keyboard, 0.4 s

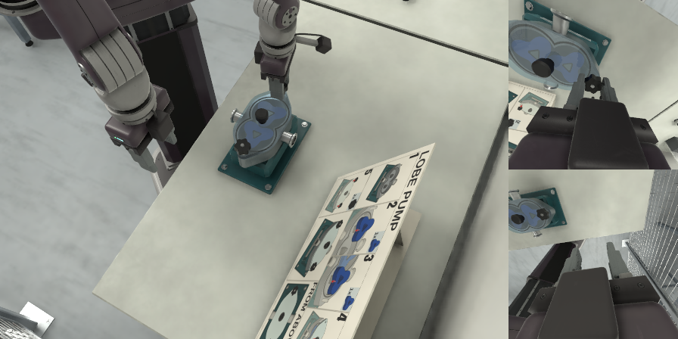R -211 651 386, 0 100 0, -46 0 -89, 49. L -7 809 629, 0 100 -1, 29 1 96, 31. Base. Camera 943, -7 88 47, 100 8 0

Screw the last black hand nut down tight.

L> e34 x5
